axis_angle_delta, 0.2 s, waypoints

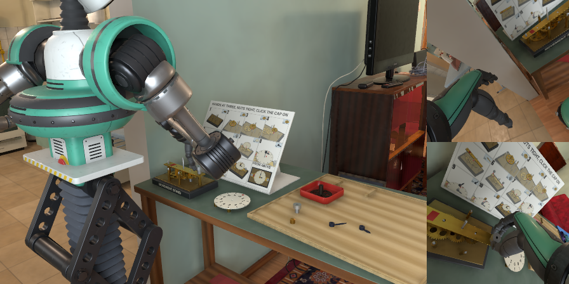R 403 26 922, 1 0 -100, 98 -19 1, 15, tips 15 32 124, 25 61 126, 5 63 125, -10 42 56, -22 42 51. L 229 382 941, 0 0 -100, -100 0 0, 96, tips 15 12 123, 21 -106 124, 4 -106 125, -13 -107 122, -28 -104 102. Base. Camera -470 -890 1390, 69 66 -29, 68 -73 -5

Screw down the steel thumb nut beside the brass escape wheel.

right position: 0.0 -0.1 0.0; rotation: -0.68 0.22 -0.70 0.7; gripper: 1.4; thumb: 0.0 -0.1 0.0; index: 0.0 0.1 0.0; middle: 0.0 0.1 0.0; ring: 0.1 0.0 0.0; little: 0.0 0.0 0.0
left position: 0.0 -0.1 0.0
base: 0.0 0.0 0.0
